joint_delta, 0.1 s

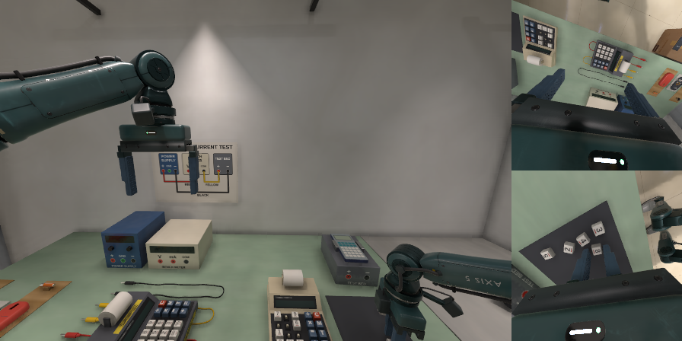R joints 106 60 -124 96 -84 69 140, 465 -354 29, 0 0 -100, -95 31 0, 24. L joints 127 24 -93 64 117 -115 45, 485 159 407, 0 0 -100, 0 100 0, 110. Torso joints 379. Base. Camera 122 -5 512, 98 -5 -20, -5 -100 0

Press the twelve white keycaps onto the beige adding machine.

R489497498497495489501500 L500500500501500500500500 B500500500
